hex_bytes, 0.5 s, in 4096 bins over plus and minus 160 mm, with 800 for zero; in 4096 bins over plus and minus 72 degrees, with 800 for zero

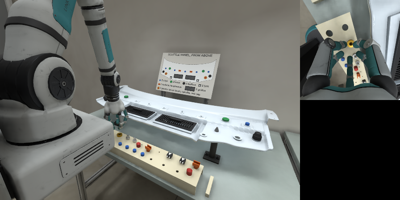R -170 372 675, 2 99 13, 97 1 -25, 36, tips 0 -26 147, 25 -8 146, 15 21 146, -16 21 147, -25 -8 147. Base. Camera 485, 0 33 95, 100 -1 0

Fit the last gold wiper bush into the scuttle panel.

7DD84687D800800800C48800800800800800800800800800800800800800800800800800800
